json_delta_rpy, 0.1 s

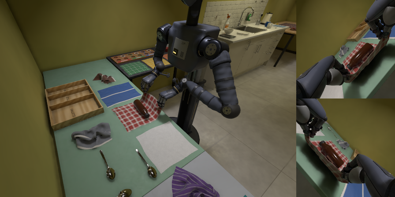R 321 -97 85, 35 0 -94, 90 26 34, 0, tips 15 42 125, 22 52 126, 4 51 126, -13 47 122, -28 49 109. L 323 96 86, 35 0 -94, -90 26 -34, 0, tips 14 -42 125, 21 -52 126, 5 -50 125, -13 -47 121, -28 -49 109. Base. Camera 820 684 732, -44 -66 -61, -84 54 2

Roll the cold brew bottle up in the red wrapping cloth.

{"right": {"position": {"x": 0.4, "y": -0.1, "z": 0.4}}, "left": {"position": {"x": 0.2, "y": -0.2, "z": 0.4}}}
